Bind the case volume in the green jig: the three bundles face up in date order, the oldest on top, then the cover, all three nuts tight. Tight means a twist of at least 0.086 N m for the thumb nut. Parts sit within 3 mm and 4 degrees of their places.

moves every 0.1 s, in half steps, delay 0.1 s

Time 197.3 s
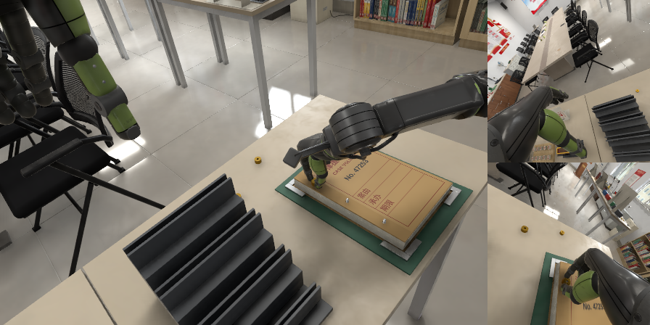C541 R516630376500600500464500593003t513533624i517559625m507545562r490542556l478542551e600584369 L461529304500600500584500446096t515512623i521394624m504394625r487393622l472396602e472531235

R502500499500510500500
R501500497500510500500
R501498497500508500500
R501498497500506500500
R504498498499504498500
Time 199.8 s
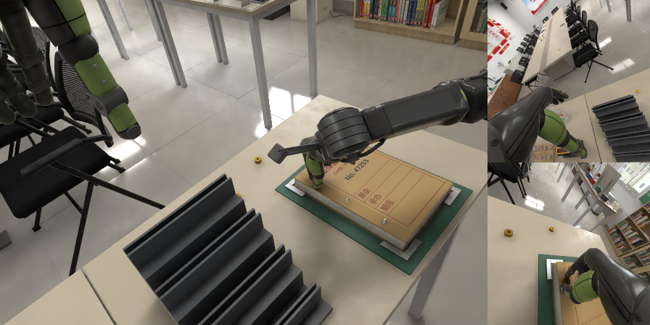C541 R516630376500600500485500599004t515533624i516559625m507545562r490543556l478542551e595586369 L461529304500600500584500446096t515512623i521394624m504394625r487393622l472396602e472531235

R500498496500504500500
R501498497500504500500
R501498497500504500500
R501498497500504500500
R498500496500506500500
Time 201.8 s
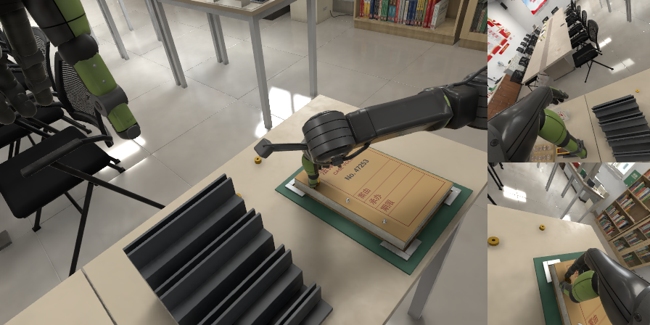C541 R516630376500600500505500600000t519536623i516559625m507545562r490543556l478542551e589588368 L461529304500600500584500446096t515512623i521394624m504394625r487393622l472396602e472531235

hold
hold
R501498497500500500500
hold
hold
hold
R501498497
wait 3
Rt497510497i502488496
Rt499504499i501495499
Rt500499500i500501500
Rt500498500i499503500
R501498497t500496500i499505500
hold
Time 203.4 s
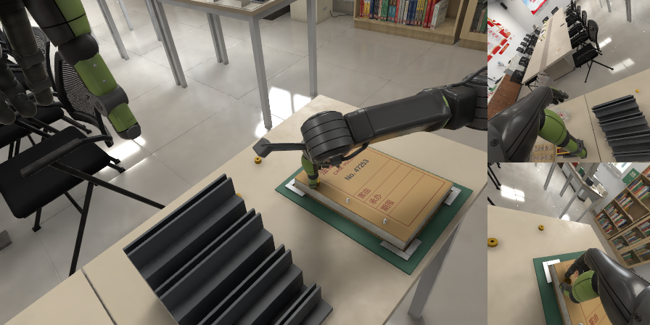C541 R516630376500600500506500600003t518534624i516561625m507545562r490543556l478542551e589588368 L461529304500600500584500446096t515512623i521394624m504394625r487393622l472396602e472531235

hold
Ri500503500
hold
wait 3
R503496497
R506496498e503490503
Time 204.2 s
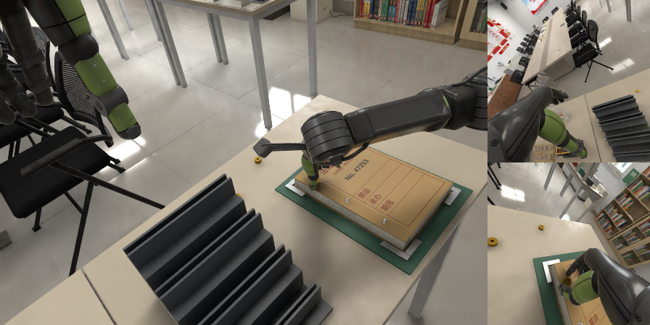C541 R516630376500600500506500600008t518531624i515565625m507545562r490543556l478542551e589588368 L461529304500600500584500446096t515512623i521394624m504394625r487393622l472396602e472531235

R504498498502494499500t500498500m500499503r500499502l500499502
R501498497502488499500t499497500m500499506r500497503l501498503e510484504
R503498497500480500500t498497501i500501501m500498507r500498506l500498505
R503498497500470500500m500500505
R503498497500462500500m500500504r500500504l500500503
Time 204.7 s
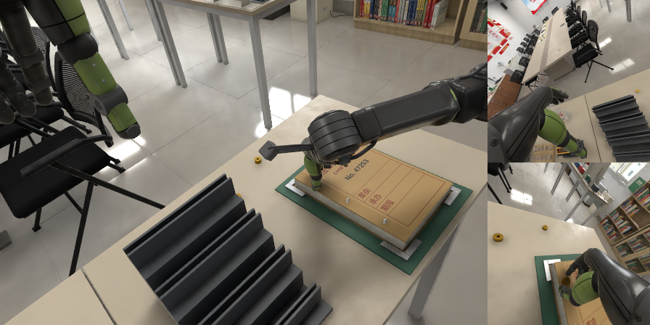C541 R517630376500600500491500600011t516528624i515566625m507543569r490540561l478539556e593584369 L461529304500600500584500446096t515512623i521394624m504394625r487393622l472396602e472531235

R503498497500458500500
R501500497500454500500r500500502l501500502
R500500496500452500500
R503500497500454500500
R503500497500456500500i499500500
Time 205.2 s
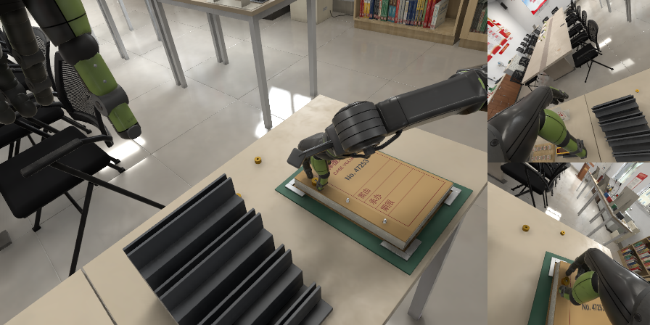C541 R517630376501600501452500588011t516528625i515567626m507543571r490540564l479539558e604580370 L461529304500600500584500446096t515512623i521394624m504394625r487393622l472396602e472531235

R503500497500460500500
R503500497500466500500t499499499
R504500498500476500500i500499499
R501500497500484500500
Ri500498499
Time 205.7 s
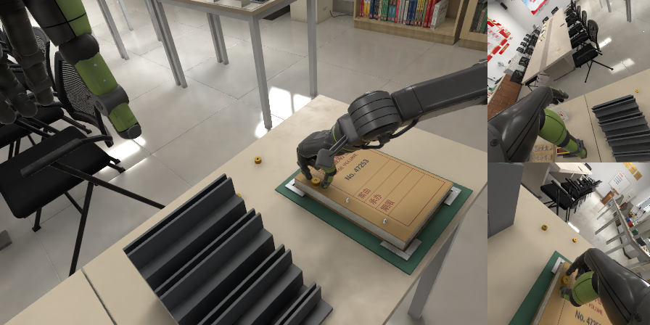C541 R517630376500600501429499571012t515528624i515566625m507543572r490540564l479539558e611577369 L461529304500600500584500446096t515512623i521394624m504394625r487393622l472396602e472531235

Rt500500501
Rt500504500i501496500m500500502r500500501l500500501
Rt501511497i502489497m500500499r500500499l500500499
Rt502517495i503484495m500500497r500500497l500500497
Rt500496501i500503501m499500502r500500502l500500501
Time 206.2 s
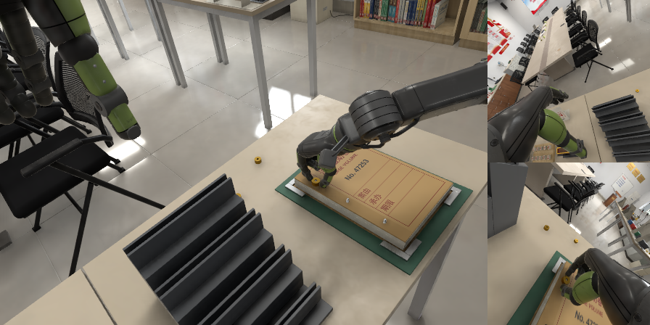C541 R517630376501600501429500570003t516534622i516562624m507543571r490540563l479539557e611577369 L461529304500600500584500446096t515512623i521394624m504394625r487393622l472396602e472531235

Rt499492502i499506502m499500502r500500502l500500502
Rt499491502i498507502m500500502r500500502l500500502
Rt499496501i498506501m500501502r500500501l500500501
Rt500499500
Rt501501500i499504501
R500498500
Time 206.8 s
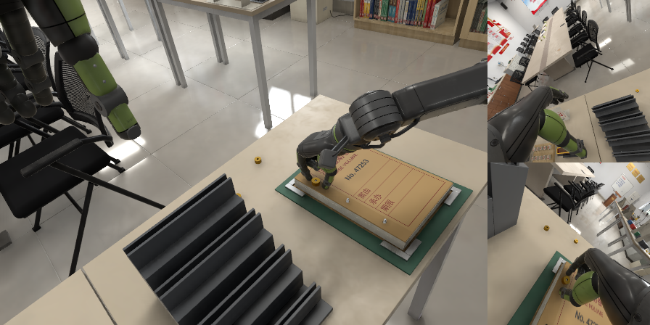C541 R517630376500600501429499570014t515526625i515567626m506544574r490540566l479539559e611577369 L461529304500600500584500446096t515512623i521394624m504394625r487393622l472396602e472531235

hold
R500496500t500501500
R498496501
Ri500502500
R498498501i500500499
hold
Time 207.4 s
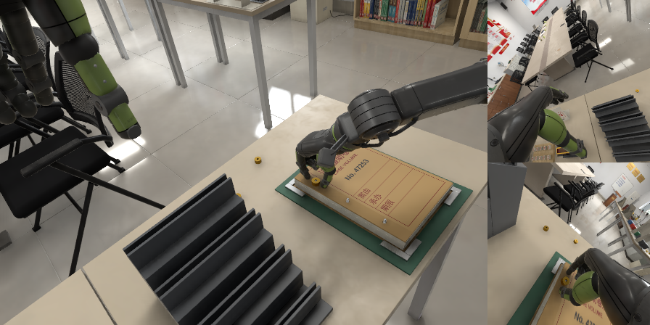C541 R517629376500600501429500570014t515527625i515569626m506544575r490540566l479539559e610577369 L461529304500600500584500446096t515512623i521394624m504394625r487393622l472396602e472531235

Ri500499499
Ri500498500
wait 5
Rt500505500i501494500
hold
Rt500505500
Rt500500499i500494500
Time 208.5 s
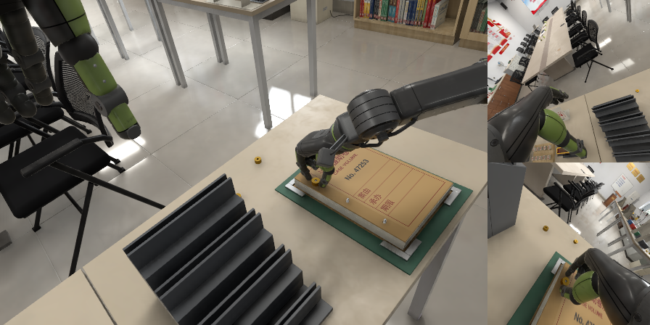C541 R517630376500600501429500570007t515531625i516562626m506544575r490540566l479539559e610577369 L461529304500600500584500446096t515512623i521394624m504394625r487393622l472396602e472531235

Rt500500499i500495500
Rt500502499i500498499
Rt501509498i501494497m500500499r500500499l500500499
Rt501516496i502488495m500500497r500500497l501500497
Rt502519494i503484494
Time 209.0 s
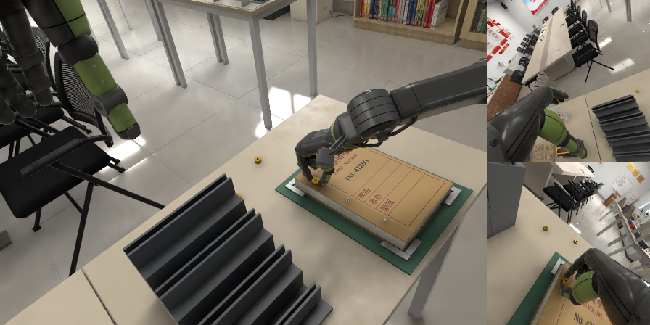C541 R517630376501600501429500570005t515531624i516559625m506544574r490540565l478539559e610577369 L461529304500600500584500446096t515512623i521394624m504394625r487393622l472396602e472531235

Rm500500497r500500497
Rt502517495m500500497r500500497l500500498
Rm500500497l500500498
Rm500500497r500500497l500501498
Rm500500497r500501497l501501498
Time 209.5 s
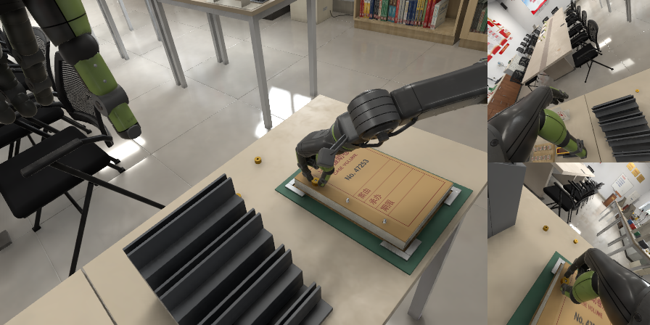C541 R517630376501600501429500571003t515533624i517559625m506544569r490540561l479539555e610577369 L461529304500600500584500446096t515512623i521394624m504394625r487393622l472396602e472531235

hold
Rm500500497r500501497l500501498
hold
Rt503517494m500500497r500501498l499501498
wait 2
Rt501509497i501491497m500500502r500499501l500499501
Rt499496500i500504500m500500503r500499502l501499502
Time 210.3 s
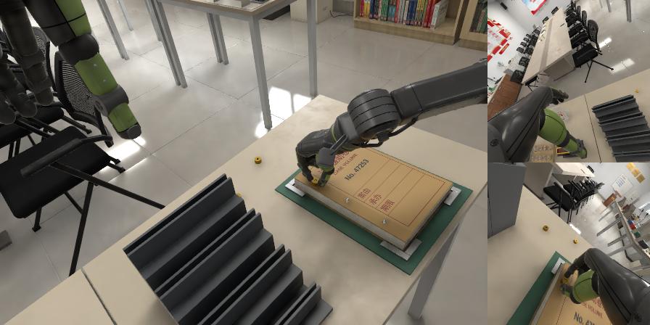C541 R517630376501600501429500570004t515533624i517559625m506544564r490542557l478541551e610577369 L461529304500600500584500446096t515512623i521394624m504394625r487393622l472396602e472531235

Rt498496500i502505500m500500504r500499503l501499503
Rt494498500i506503500m500500503r500500503
Rt490502500i509498500m500500503l500500502
Rt489506500i511494500r500500502l500500502
Rt493507500i507493500m500500502
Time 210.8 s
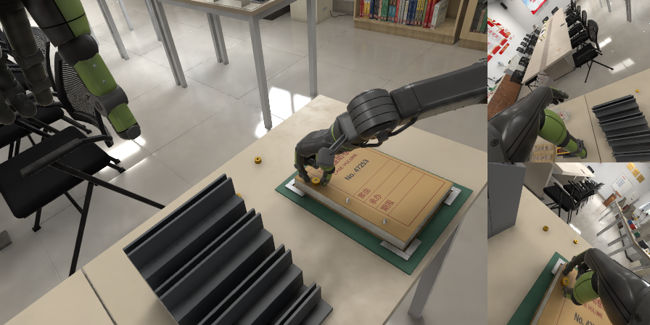C541 R516629376500600501429500570006t505531624i526560625m506544569r490541561l478540555e610577369 L461529304500600500584500446096t515512623i521394624m504394625r487393622l472396602e472531235

Rt501510500i500491499r500500502
Rt509513498i493486496
Rt514515497i491483494m500500501l500500501
Rt515510498i494489495
hold
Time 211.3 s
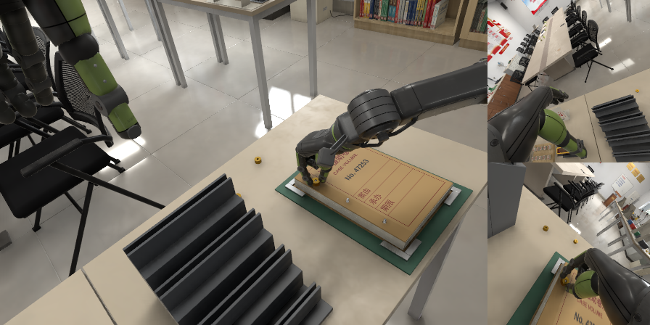C541 R517629376500600501429500570000t505538624i525553625m506544571r490541563l478540556e610577369 L461529304500600500584500446096t515512623i521394624m504394625r487393622l472396602e472531235

Rt516511497
Rt515513496i495488494m500500501
Rt516514495i495487493
Rt516515494i495486493r500499501
Rt516516494
Rt516517494i497485493
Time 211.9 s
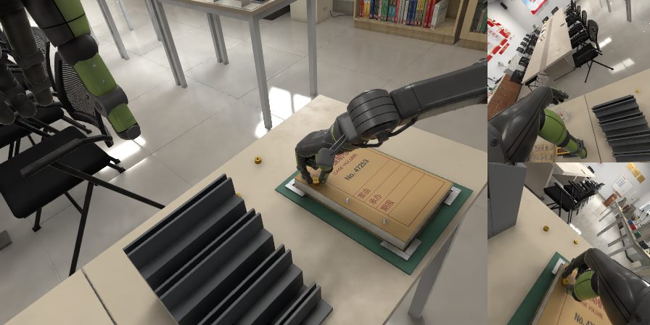C541 R516630376500600501429500570000t505536624i522555625m506544572r490541563l478540557e610577369 L461529304500600500584500446096t515512623i521394624m504394625r487393622l472396602e472531235

hold
Rt512497501i496504501
Rt512495500i497506500
Rt510495500i498506500
Rt501498500i503504500
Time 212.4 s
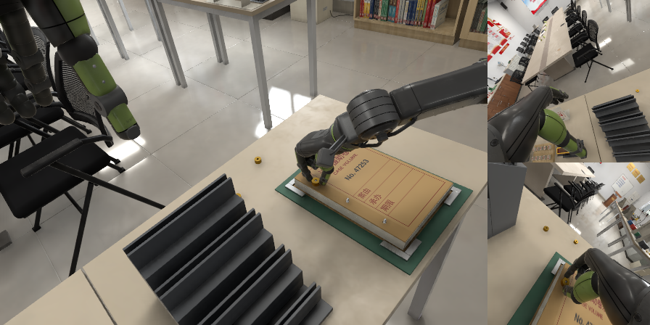C541 R517630377500600501429500570007t515530624i516561625m506544572r490540563l478540557e611577369 L462529304500600500584500446096t515512623i521394624m504394625r487393622l472396602e472531235

Rt491500500i509500500
Rt487505500i513496500
Rt488507500i511493500l501500501
Rt496509500i504492499
Rt506512499i496488497
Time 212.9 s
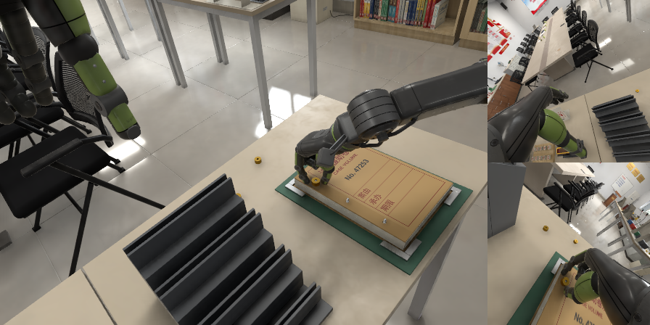C541 R517630376500600501429500570003t503533624i529558626m506544572r490540563l479540557e610577369 L461529304500600500584500446096t515512623i521394624m504394625r487393622l472396602e472531235

Rt513516497i492484494
Rt516510498i493488495
Rt515510498
Rt514511497
Rt514513496i495488494
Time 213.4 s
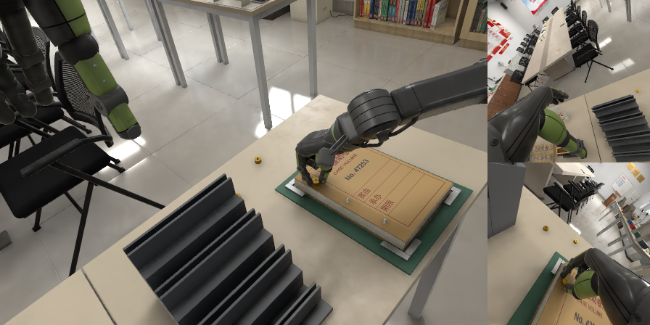C541 R517629376500600501429500570000t507535625i525554625m506544572r490540564l479540557e610577369 L461529304500600500584500446096t515512623i521394624m504394625r487393622l472396602e472531235

Rt514515495i495487494
Rt514516494i495486493
Rt514517493
Rt514518493
hold
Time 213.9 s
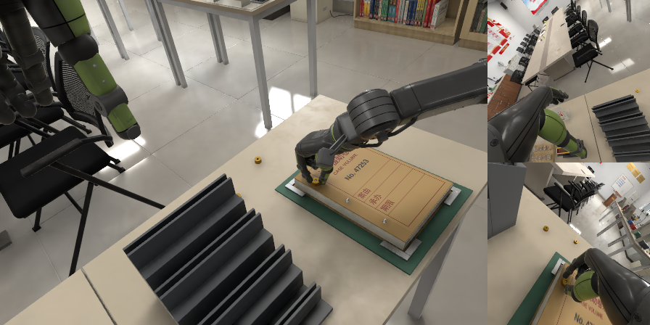C541 R516630376500600501429500570001t507534624i519557625m506544572r490540564l479540557e610577369 L461529304500600500584500446096t515512623i521394624m504394625r487393622l472396602e472531235

Rt510518494
Rt510510497i499492497
Rt510499500i497502500
Rt511494500i497507500
Rt509495501
Rt503498500i500503500
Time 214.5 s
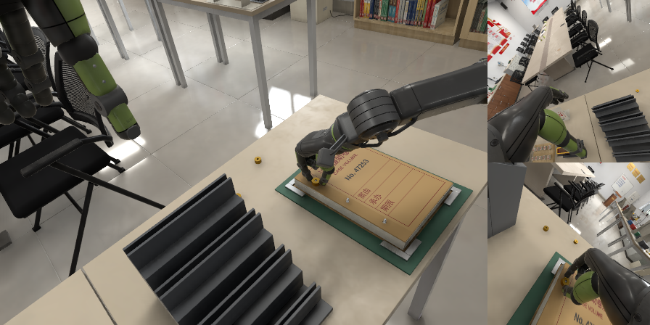C541 R517630376500600501429500570008t516530624i516562625m506544572r490540564l479540557e611577369 L461529304500600500584500446096t515512623i521394624m504394625r487393622l472396602e472531235

Rt498499500i501501500
Ri502501500
Rt501500500i499500500
Rt500500501i499501500m500500501r500500502l500499501
Rm500500502
Rt499499500i499503500l500500501
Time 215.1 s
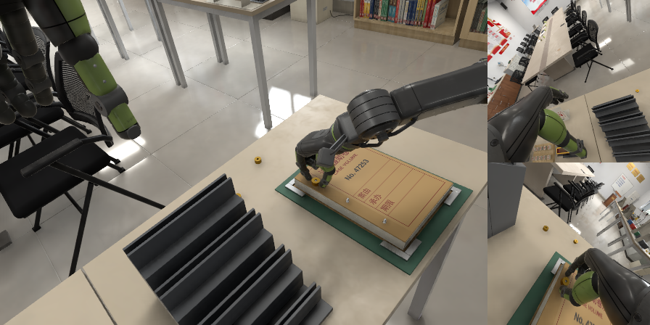C541 R517630376500600501429500570011t516528625i516564625m506544573r490540565l479539558e610577369 L461529304500600500584500446096t515512623i521394624m504394625r487393622l472396602e472531235

Rm500499501l500500501
R501498497
R501500497
hold
R501500497
hold
R501498497
hold
Rt499499500
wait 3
Rt500500501
Rt500504500i500496500
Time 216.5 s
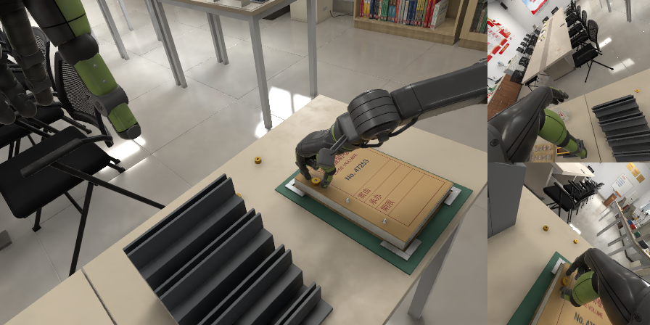C541 R517630376500600501429500570013t515527624i515567625m506543574r490540566l479539559e610577369 L461529304500600500584500446096t515512623i521394624m504394625r487393622l472396602e472531235

hold
R500500500t500506500i500496500
R500500500i500495500
Rt500505500
Rt500506499i501495500
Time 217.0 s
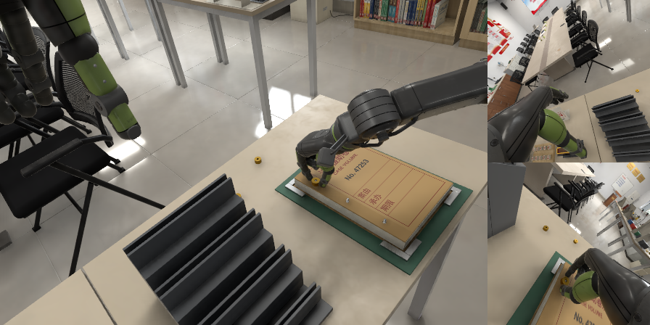C541 R517630376501600501429500570006t515531625i515561626m506543574r490540566l479539559e610577369 L461529304500600500584500446096t515512623i521394624m504394625r487393622l472396602e472531235

R499502498t500507500i500500499
Rt501507498i501494498
Rt501513496i502488496m500500498r500501498l500500498
R499500498t502519493i503482494m500500497r500500497
R501500497m500500497l501500497
Rm500500497r500500497
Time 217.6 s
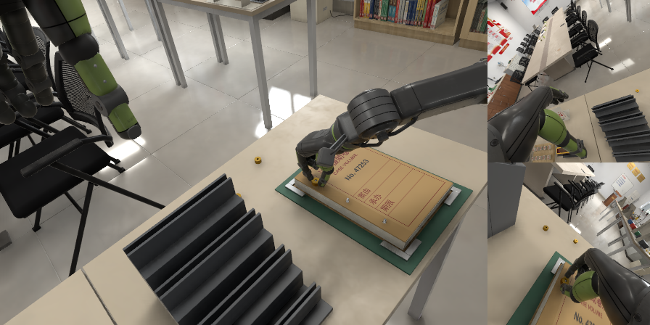C541 R517630376501600501429500571003t515533625i516559625m506543571r490540563l479539557e610577369 L461529304500600500584500446096t515512623i521394624m504394625r487393622l472396602e472531235

Rm500500497r500500497l501500498
Rm500500497l500500498
R499500498m500500497r500500497l500500498
hold
Rm500500497r500501497l500501498
hold
R501502497m500500497l500501498
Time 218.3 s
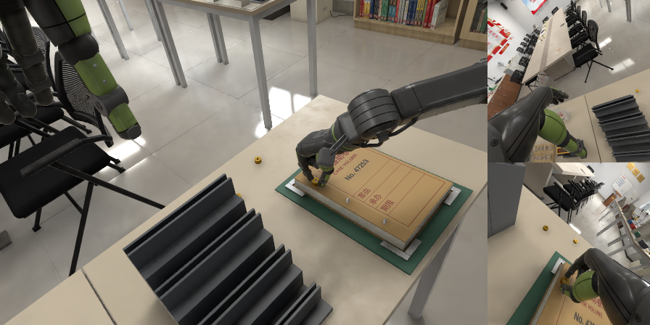C541 R517630376501600501429500571003t515533625i516559625m507544565r491541558l479540553e610577369 L461529304500600500584500446096t515512623i521394624m504394625r487393622l472396602e472531235

Rm500501498r499501499
R499500498
hold
Rm500501499r500501499l500501499
hold
hold
R501502497
R501500497
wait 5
R499502498
hold
hold
hold
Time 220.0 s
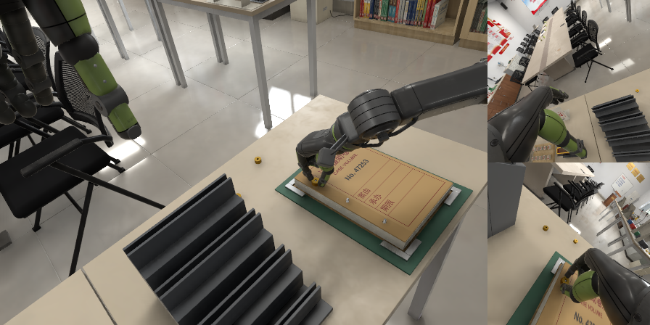C541 R517630376500600501429500571004t515533625i516559625m507545563r490542556l478542551e611577369 L461529304500600500584500446096t515512623i521394624m504394625r487393622l472396602e472531235

R501502497500502500500
R501502497500514500500
R501500497500526500500
R501500497500530500500
R501500497502532499500
R501500497502532499500
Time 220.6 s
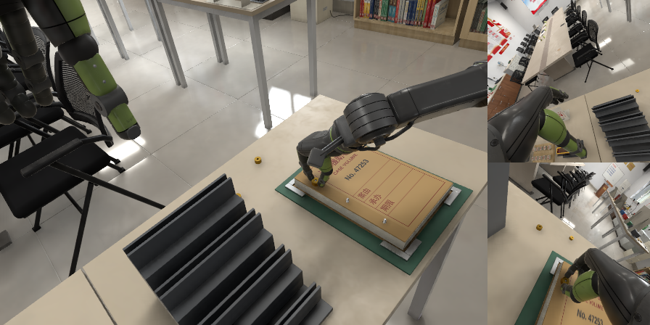C541 R517630376500600500440500580004t514533624i516559625m507545563r490542556l478542551e608579369 L461529304500600500584500446096t515512623i521394624m504394625r487393622l472396602e472531235

R501500497500532500500
R502502499500532500500t506517494r500501500
R502502499500532500500
R501500497500532500500t508518494
R501500497502534499500
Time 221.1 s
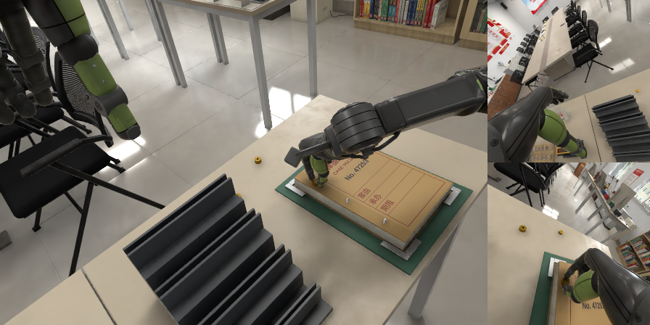C541 R517630376500600500468500595003t511534624i516559625m507545563r490543556l478542551e599582370 L461529304500600500584500446096t515512623i521394624m504394625r487393622l472396602e472531235

R502502499502534499500
R504502498500530500500t511518494
R504500498499522498500
R501500497499516498500t513518494
R501498497501496502500
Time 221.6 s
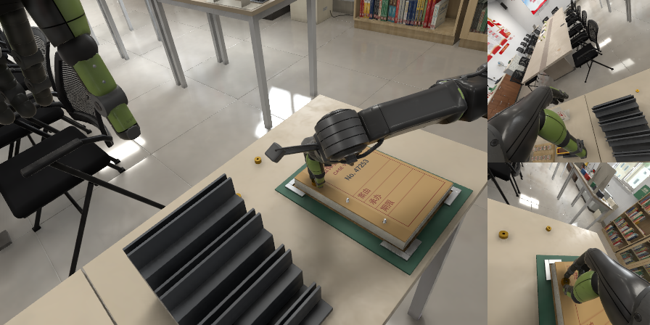C541 R517630376500600501492499600003t509534624i517559625m507545563r490543556l478542551e593584369 L461529304500600500584500446096t515512623i521394624m504394625r487393622l472396602e472531235

Rt514519494
hold
hold
hold
R499498498500500500500t509512497i501490497
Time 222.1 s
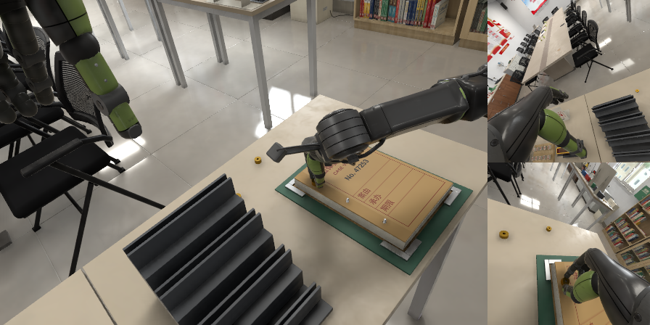C541 R517630376499600501489499599003t511533624i517559625m507545563r490543556l478542551e595584369 L461529304500600500584500446096t515512623i521394624m504394625r487393622l472396602e472531235

Rt502503499i500498499
Rt500498500i500501500
R501498497t500497500i499503500
Ri500503500
Rt501498500
hold
Rt501498500
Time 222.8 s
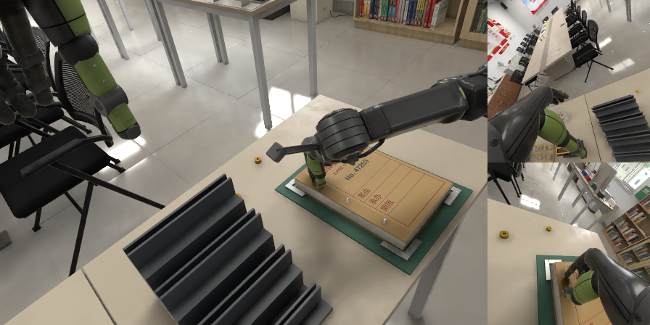C541 R517630376499600501488499599009t510530624i517562625m507545563r490543556l478542551e595584369 L461529304500600500584500446096t515512623i521394624m504394625r487393622l472396602e472531235

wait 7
Rt501499501
hold
hold
hold
R499498498t501499500
R499496498
hold
Rt501500500m500499502r500499501l500499501
Rt502501500i499501500m500499505r500498504
Rm500500506r500499504l500498505
Rt503501500r500499507l500499504
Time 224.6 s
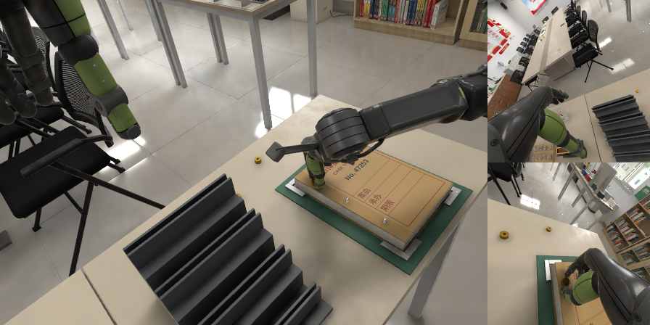C541 R517629376499600501488499599010t513529624i516563625m507544566r490541558l478541552e594584369 L461529304500600500584500446096t515512623i521394624m504394625r487393622l472396602e472531235

R501496497500496500500t502501500i499500500m499501504
R501496497500480500500r500499505l501498503
R501498497500464500500l501499503
R504498498500456500500m500500502
R504498498500454500500
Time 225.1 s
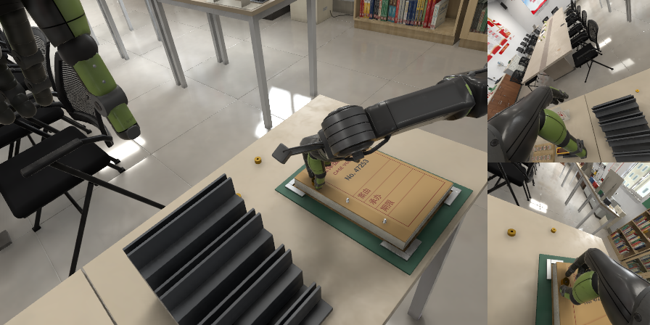C541 R517629376500600500471499596010t515530624i515564625m506545571r490540566l479538558e601582370 L461529304500600500584500446096t515512623i521394624m504394625r487393622l472396602e472531235

R501496497500452500500l500500501
R501496497500456500500m500499501l500500501
R502496499501472502500
Rm500499501
Rm500499501
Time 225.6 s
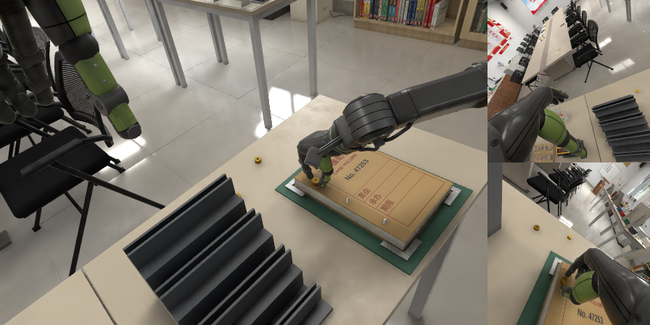C541 R517629377499600500440499580009t515530624i515564625m506544573r490540566l479539559e608578369 L461529304500600500584500446096t515512623i521394624m504394625r487393622l472396602e472531235

hold
Rm500500501
R500498496
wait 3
Rt500505500i500496500
hold
Rt500505500i500495500
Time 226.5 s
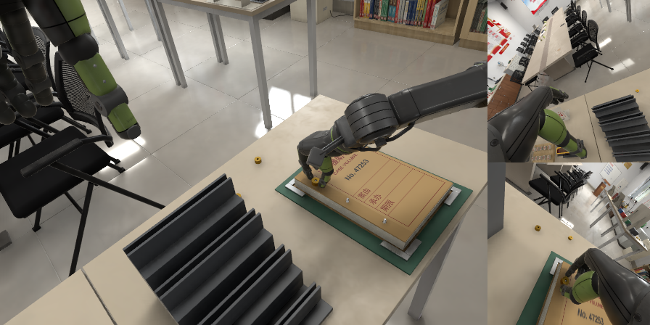C541 R517629376499600500440499580005t515532625i515562626m506544574r490540566l479539559e608579369 L461529304500600500584500446096t515512623i521394624m504394625r487393622l472396602e472531235

Rt500503499i500497499
Rt501509497i501491497m500500498r500500499l500501499
R499500498t502516494i503485494m500500497r500500497l501500497
R499502498t502518494i503484494
Ri503484494m500500497r500500497l501501497
R501502497m500500497r500500497l500500498
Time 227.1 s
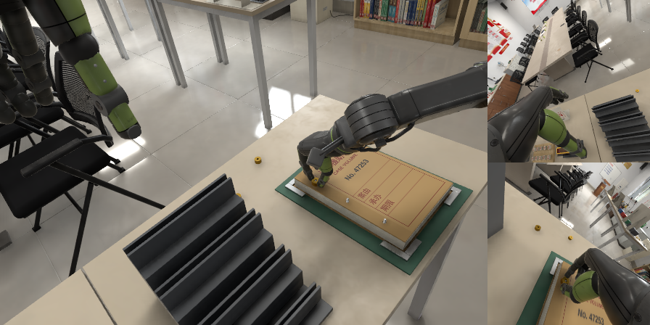C541 R517630376499600500440499580003t515533624i516559625m506544571r490540563l479539556e608579369 L462529304500600500584500446096t515512623i521394624m504394625r487393622l472396602e472531235

Rm500500497l500500498
Rm500500497r500500497l500500498
hold
Rm500500497r500501497l500501498
hold
Rm500500497l500501498
Rm500500497r499501498
